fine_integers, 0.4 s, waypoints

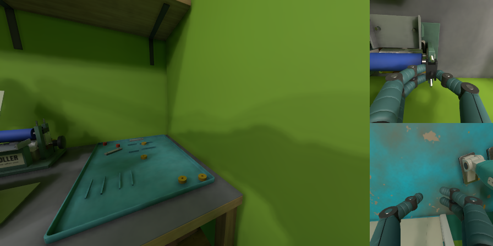R -83 -337 347, 0 0 -100, 34 94 0, 33, tips 0 -26 146, 12 24 147, -12 24 147. L -58 847 960, -3 12 -99, -96 28 6, 15, tips 0 16 144, 12 -16 146, -12 -16 146. Base. Head 46 11. Camera 170 67 1047, 68 71 -19, 72 -70 0
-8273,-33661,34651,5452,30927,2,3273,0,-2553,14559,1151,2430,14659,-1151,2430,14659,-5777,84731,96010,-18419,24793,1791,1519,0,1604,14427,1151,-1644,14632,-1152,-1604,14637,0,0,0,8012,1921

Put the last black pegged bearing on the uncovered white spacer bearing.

-8293,-33642,34668,5453,30927,-1,3319,0,-2580,14566,1151,2447,14706,-1151,2447,14706,-5872,84629,94861,-18582,24785,1641,25,0,-1006,13121,1151,757,13432,-1151,706,13626,-12,2,0,8012,1907
